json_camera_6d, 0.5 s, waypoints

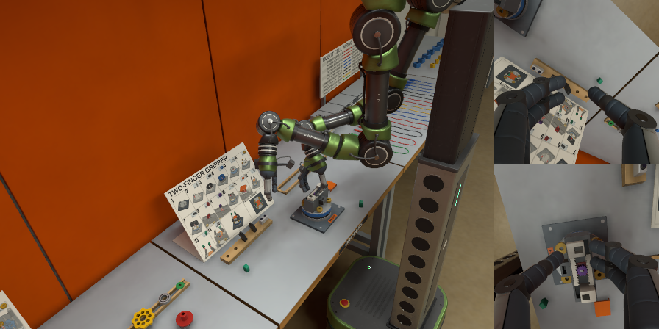R 250 99 1478, -3 89 45, -74 -32 59, 31, tips 0 -24 146, 12 24 147, -12 24 147. L 78 95 1285, 10 82 56, -16 57 -81, 27, tips 0 23 146, 12 -21 147, -12 -22 146. Base. Camera 1883, -10 -82 -56
{"right": {"position": [0.250, 0.099, 1.478], "rotation": [-0.676, 0.308, -0.670, -0.736, -0.324, 0.594], "gripper": 0.031, "thumb": [0.000, -0.024, 0.146], "index": [0.012, 0.024, 0.147], "middle": [-0.012, 0.024, 0.147]}, "left": {"position": [0.078, 0.095, 1.285], "rotation": [0.981, 0.010, -0.191, -0.163, 0.569, -0.806], "gripper": 0.027, "thumb": [0.000, 0.023, 0.146], "index": [0.012, -0.021, 0.147], "middle": [-0.012, -0.022, 0.146]}, "base": [0.000, 0.000, 0.000]}

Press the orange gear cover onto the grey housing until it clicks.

{"right": {"position": [0.263, 0.072, 1.489], "rotation": [-0.676, 0.308, -0.669, -0.736, -0.324, 0.594], "gripper": 0.062, "thumb": [0.000, -0.040, 0.146], "index": [0.012, 0.039, 0.147], "middle": [-0.012, 0.039, 0.147]}, "left": {"position": [0.078, 0.095, 1.285], "rotation": [0.984, 0.017, -0.180, -0.158, 0.565, -0.810], "gripper": 0.027, "thumb": [0.000, 0.022, 0.146], "index": [0.012, -0.021, 0.146], "middle": [-0.012, -0.022, 0.146]}, "base": [0.000, 0.000, 0.000]}
